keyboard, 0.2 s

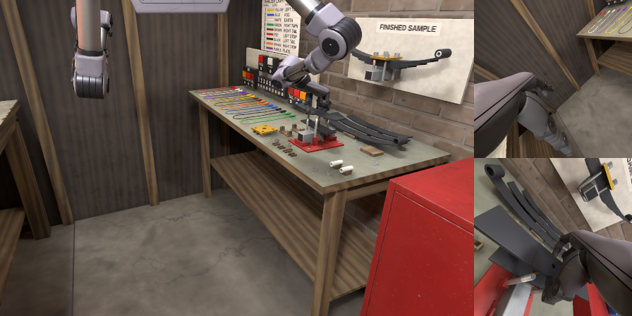R 325 368 1219, 16 95 -26, 96 -8 28, 23, tips 15 20 109, 23 73 109, 5 45 63, -12 43 55, -28 40 51. L -556 211 1333, 0 100 0, 25 0 -97, 96, tips 15 12 123, 26 -105 124, 5 -106 125, -16 -106 122, -40 -102 103. Base. Camera 1353, 0 41 91, 100 1 0

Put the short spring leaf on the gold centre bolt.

R> a1 f5 i1 j1 x15
